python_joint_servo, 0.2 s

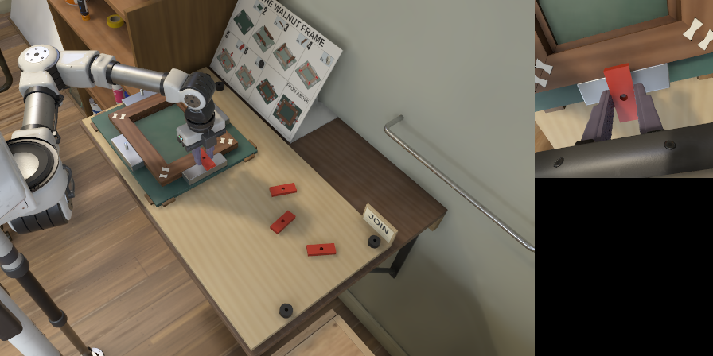R joints -73 93 87 124 86 91 37, 631 77 86, 0 0 -100, 100 3 0, 25. Torso joints 687. Base. Camera 260 -658 1028, 39 49 -78, 82 -58 5
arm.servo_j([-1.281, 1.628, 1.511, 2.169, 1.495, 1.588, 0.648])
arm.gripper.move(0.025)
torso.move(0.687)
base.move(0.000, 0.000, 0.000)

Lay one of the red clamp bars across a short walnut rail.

arm.servo_j([-1.281, 1.610, 1.547, 2.172, 1.530, 1.567, 0.648])
arm.gripper.move(0.016)
